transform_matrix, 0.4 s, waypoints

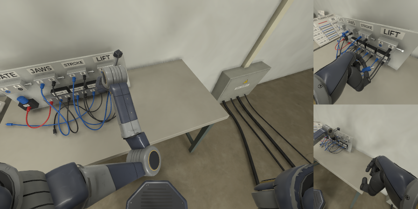R 381 -474 1271, 1 45 -90, 82 51 26, 10, tips 17 29 106, 18 64 108, 6 44 74, -10 40 66, -21 39 59. L 570 225 1071, 48 -11 -87, -20 -98 2, 2, tips 18 -34 106, 20 -58 108, 6 -46 62, -10 -43 55, -22 -42 50. Base. Head 0 52. Camera 108 -3 1512, 61 0 -79, 0 -100 0
right matrix: -0.572 0.820 0.007 0.381 0.736 0.509 0.446 -0.474 0.362 0.260 -0.895 1.271; gripper: 0.010; thumb: 0.017 0.029 0.106; index: 0.018 0.064 0.108; middle: 0.006 0.044 0.074; ring: -0.010 0.040 0.066; little: -0.021 0.039 0.059
left matrix: 0.852 -0.196 0.485 0.570 -0.161 -0.981 -0.112 0.225 0.497 0.017 -0.867 1.071; gripper: 0.002; thumb: 0.018 -0.034 0.106; index: 0.020 -0.058 0.108; middle: 0.006 -0.046 0.062; ring: -0.010 -0.043 0.055; little: -0.022 -0.042 0.050
base: 0.000 0.000 0.000
head: 0.002 0.909

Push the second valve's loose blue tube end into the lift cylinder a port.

right gripper: 0.009; thumb: 0.017 0.030 0.106; little: -0.022 0.040 0.059
left matrix: 0.872 0.095 0.480 0.606 0.123 -0.992 -0.028 0.266 0.473 0.083 -0.877 1.070; gripper: 0.000; thumb: 0.019 -0.044 0.102; index: 0.020 -0.048 0.102; middle: 0.007 -0.046 0.062; ring: -0.011 -0.044 0.055; little: -0.021 -0.042 0.051
head: 0.005 0.908
